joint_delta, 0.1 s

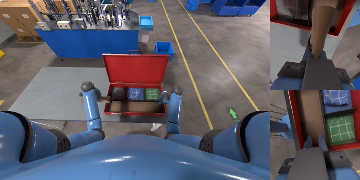R joints 12 1 110 26 -112 -91, 433 -199 936, 3 41 -91, 100 -3 3, 25. L joints 16 5 112 0 -112 -106, 452 319 952, 8 2 -100, -100 2 -8, 25. Torso joints 759. Base. Head 0 58. Camera 100 0 1671, 53 0 -85, 0 -100 0

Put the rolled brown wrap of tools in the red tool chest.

R501499501500500499500 L468486520504498529491 B500500500
